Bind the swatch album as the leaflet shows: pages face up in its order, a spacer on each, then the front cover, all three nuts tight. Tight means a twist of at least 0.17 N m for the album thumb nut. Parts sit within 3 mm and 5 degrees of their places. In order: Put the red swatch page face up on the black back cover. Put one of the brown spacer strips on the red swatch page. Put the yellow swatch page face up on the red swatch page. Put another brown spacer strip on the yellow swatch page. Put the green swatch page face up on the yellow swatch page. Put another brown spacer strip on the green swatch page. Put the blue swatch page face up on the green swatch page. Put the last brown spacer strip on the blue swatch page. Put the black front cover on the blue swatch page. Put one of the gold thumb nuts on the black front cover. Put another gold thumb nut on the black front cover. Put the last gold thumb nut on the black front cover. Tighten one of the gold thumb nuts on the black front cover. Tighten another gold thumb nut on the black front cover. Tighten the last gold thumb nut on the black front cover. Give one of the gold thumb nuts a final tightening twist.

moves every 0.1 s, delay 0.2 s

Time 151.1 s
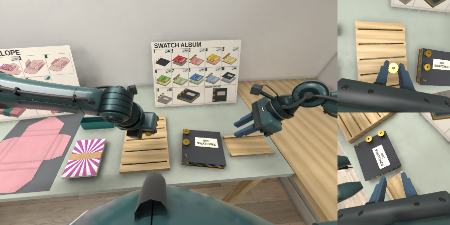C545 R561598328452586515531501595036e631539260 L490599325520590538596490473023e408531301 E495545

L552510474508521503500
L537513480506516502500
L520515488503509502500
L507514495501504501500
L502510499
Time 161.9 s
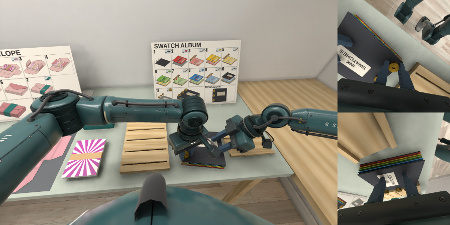C545 R542612321442581508488501401040e627542271 L514614311499600501405499468024e440555307 E495545

R500505500 L500501500499560501500e502490502
L500501500500559501500
L500501500500559501500
L500501500500559501500
L500501500500559501500
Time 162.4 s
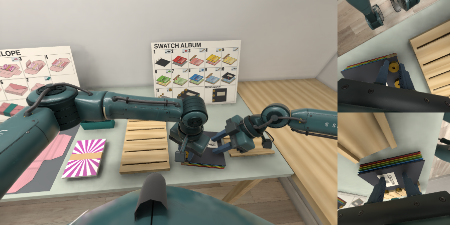C545 R542612321442581508488501401040e627542272 L514614312500600502433499574024e441551308 E495545

L500501500500559501500e501493501
L500501500500559501500
L500501500500560501500
L500501500500559500500e501494501
L500501501499560500500
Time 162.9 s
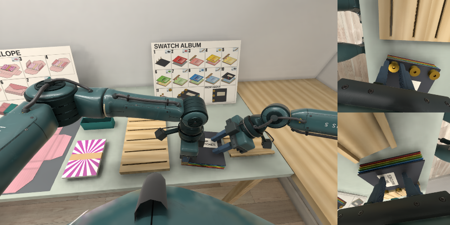C545 R542612321442581508488501401040e627543272 L515614312501600501532499595024e441548309 E495545

L500501501499559501500
L500501501500559500500
L501501500500558500500e503493501
L500501500500559500500
L500501500500559500500
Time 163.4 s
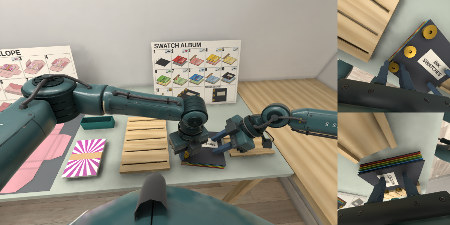C545 R542612321442581508488501401040e627542272 L516614312501600500596499528024e441546309 E495545

L500501500500558500500
L500501500500559500500
L500501500500559501500e502496500
L500501500500556501500
L500501500500535501500
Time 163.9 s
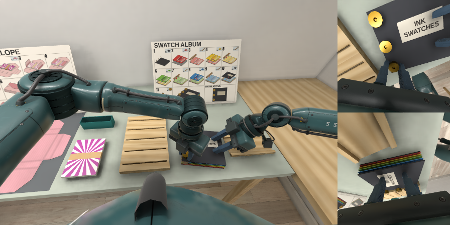C545 R542611321442581508488501401040e627542271 L516613311500600500571500430024e441543309 E495545

L500501500500514500500
hold
hold
L500501500500499500515
L500501500500499500508
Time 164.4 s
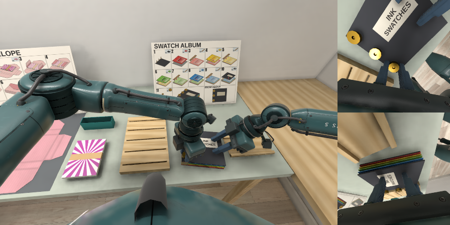C545 R542612321442581508488501401040e627543272 L515614311499600500536500407024e442543309 E495545

L500500501
hold
L500500501500496500500
L500500501500477500500e500499500
L500500501500455500500
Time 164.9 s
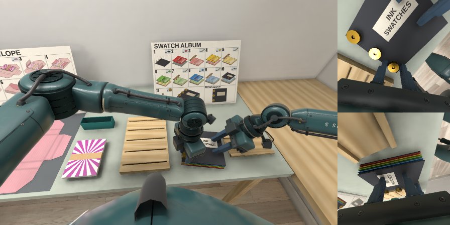C545 R542612321442581508488501401040e627542272 L515614311499600500537500407032e442543309 E495545

L500500501500444500500
L500501501500442500500e500502500
L501500501500441500500
L501500500500441500500
L500500500500441499500
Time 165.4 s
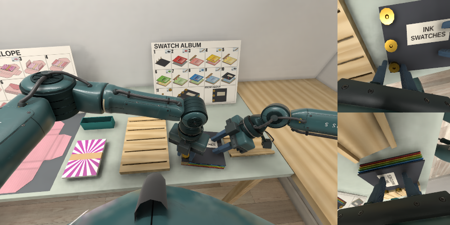C545 R542612321442581508488501401040e627542271 L516614312500600500597500475032e442544309 E495545

L499500500500441500500e500501500
L500500500500441500500
L501500500501441500500
L500501500500441500500
L500501501500442500500
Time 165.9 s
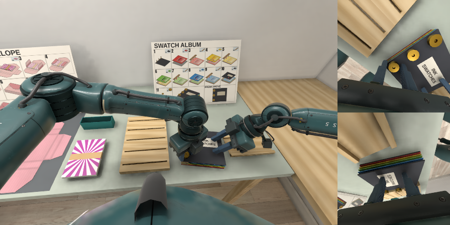C545 R542611321442581508488501401040e627542271 L515614312501600501569499573032e441546309 E495545

L500501501500441500500e498505499
L500501501500442500500
L500500501500441500500
L500500500500440500500e499506499
L500500500500441500500
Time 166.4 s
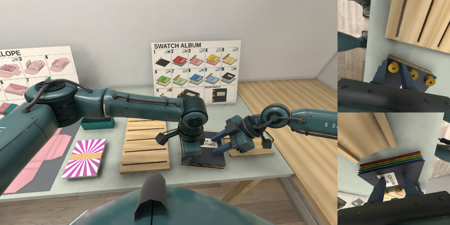C545 R542612321442581508488501401040e627543272 L515614312500600501471499596032e441550309 E495545

L501500500501441500500
L501500501501441500500e499506499
L500500500500441500500
L500500501500441499500e499506499
L500500501500442499500
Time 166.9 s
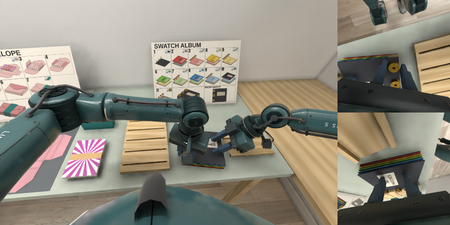C545 R542612321442581508488501401040e627542272 L514614312499600502405498531032e441552308 E495545

L500500500500441500500
L500501500500442500500e500508498
L501501500501441500500
L500500500500445500468
L500500500500464500500
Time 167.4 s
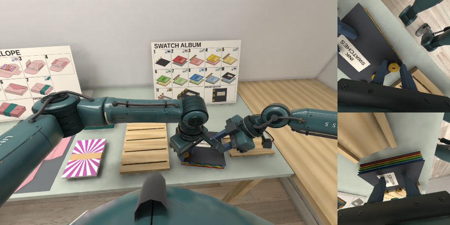C545 R542612321442581508488501401040e627542272 L515614311498600500433499426032e440557307 E495545

L500500501
hold
L500501500500504500500
L500501500500524500500e499493502
L500501500500546500500
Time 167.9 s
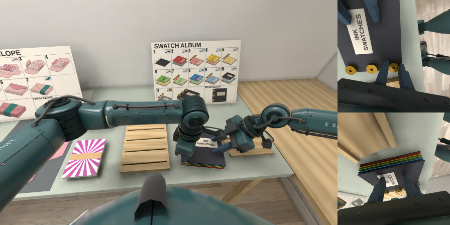C545 R542612321442581508488501401040e627542272 L515614311498600500459499409024e441559306 E495545

L500501500500557500500
L500501501500558500500
L500501501500559500500e499491502
L500501501500560501500
L500501501500560501500
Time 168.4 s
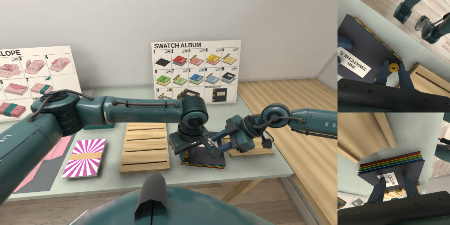C545 R542612321442581508488501401040e627542272 L514614311499600501402499480024e440554308 E495545

L500501501499558500500e501491502
L500501501499559500500
L501501501500559501500
L501502501500559500500
L501502501500558500500e502493501
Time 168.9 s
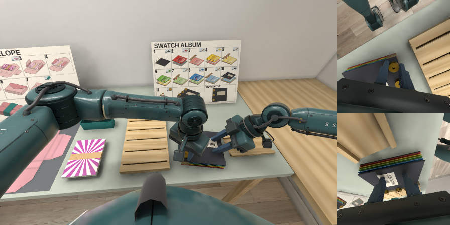C545 R542611321442581508488501401040e627542272 L514614312500600501428499569024e440550308 E495545

L501502500500559500500
L501502500500560500500
L502502500500559500500
L502502500500559500500
L502502500500559500500e503492501
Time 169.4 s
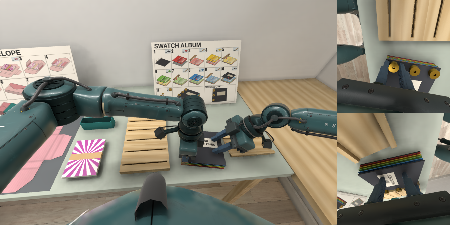C545 R542612321442581508488501401040e627542272 L515614313501600501525499597024e441547309 E495545

L501501500500560500500
L501501500500560500500
L501501500499560501500
L501501499500560501500
L501501499500560500500
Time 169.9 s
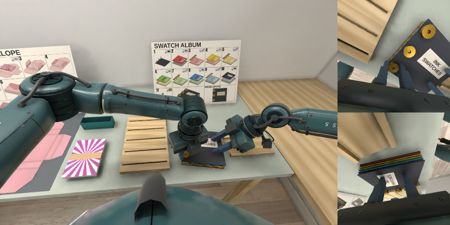C545 R542612321442581508488501401040e627542271 L516614312501600500597499525024e441545309 E495545

L501501499499560500500e501496500
L500502499499559501500
L500501500499559501500
L500501500499555500500
L500501500500536500500
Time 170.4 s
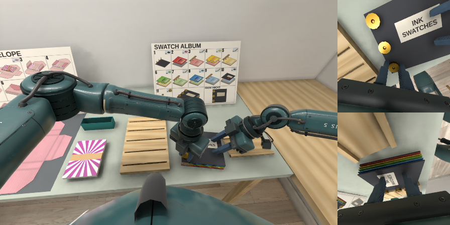C545 R542613321442581508489501401040e627543272 L516615312500600500569500428024e442544309 E495545

L500501500500514500500
hold
hold
L500501500500500500515
L500501500500500500508
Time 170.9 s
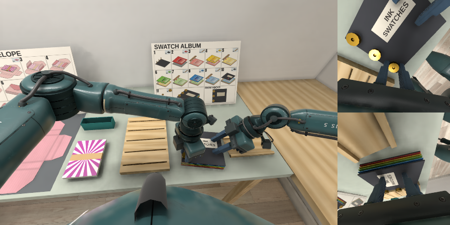C545 R542613321442581508489501401040e627543272 L516615311499600500533500405024e442544309 E495545

hold
hold
L500500501500496500500
L500500501500476500500e500498500
L500500501500455500500
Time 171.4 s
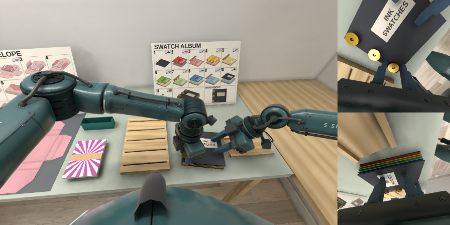C545 R542613321442581508489501401040e627543272 L516615311499600500533500406032e442544309 E495545

L500501501500445500500
L500501500500441500500e499503500
L500500500500441500500
L500500501500441500500
L501501501500442500500e500502500
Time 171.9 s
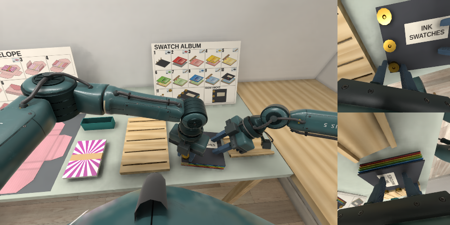C545 R542612321442581508488501401040e627543272 L516615312500600499596500472032e442544309 E495545

L500501501500441500500
L500500500501441500500
L500500500500442500500
L500500500500441500500e501503500
L500500501500441500500
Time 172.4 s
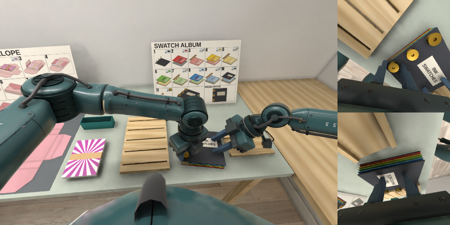C545 R542611321442581508489501401040e627542272 L515614312501600500572499569032e441546309 E495545

L501500500500441500500
L501501500500441500500
L500501501500442500500
L500500501501441500500e499504499
L500500501501441500500
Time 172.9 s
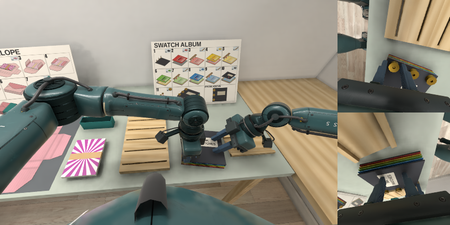C545 R542611321442581508488501401040e627542271 L515613312500600501475499597032e441548309 E495545

L500500500500441500500
L500501500500441499500e499506499
L500500501500442499500
L500501500500442500500
L500501500500441500500
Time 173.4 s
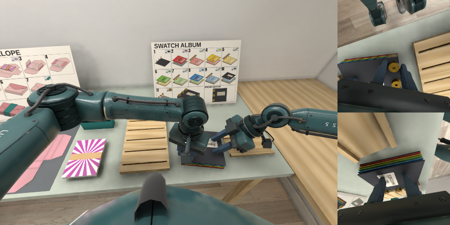C545 R542612321442581508488501401040e627542271 L514614312499600502406499535032e441551308 E495545

L501500500500441500500e501506499
L500500500500441500500
L500500501501441500500
L500500500501445500468
L500500500500465500500
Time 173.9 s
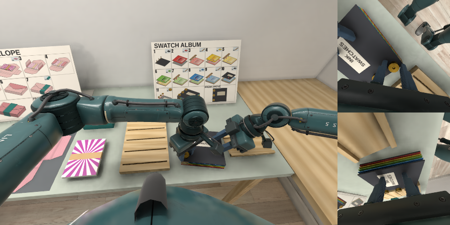C545 R542611321442581508488501401040e627542271 L515614311498600500431499428032e440556307 E495545

L500501501500486500500
hold
L500501500500504500500
L500501500500523500500
L500501500499545500500e499491502
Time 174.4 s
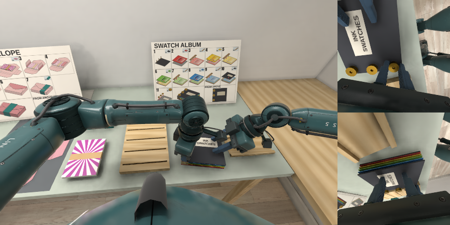C545 R542611321442581508488501401040e627542272 L515614311498600500455500411024e440558307 E495545

L500501501499557500500
L500501501499559500500
L500501501500558500500e500491502
L500501501500559501500
L500501501500559501500
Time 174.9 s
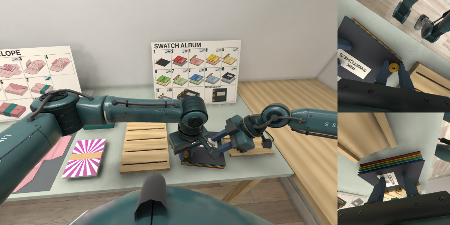C545 R542612321442581508488501401040e627542272 L514614311499600501401499483024e440554308 E495545

L501501501500559500500
L501501501500559500500e502490502
L501501501500560501500
L501501501500559501500
L501501501500559500500
